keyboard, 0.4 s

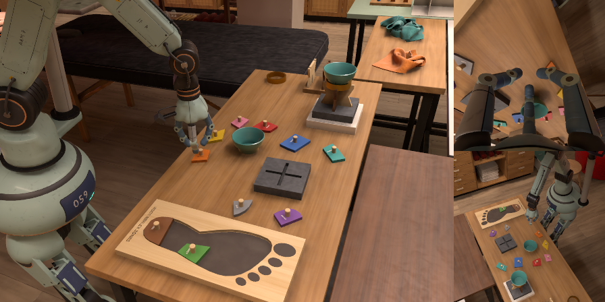R -128 613 902, 0 100 -1, -4 1 100, 29, tips 0 -22 147, 19 11 146, -19 11 146. Base. Camera 1570, -4 58 81, 100 7 0

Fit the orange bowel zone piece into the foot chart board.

> a2 f14 w64 e2
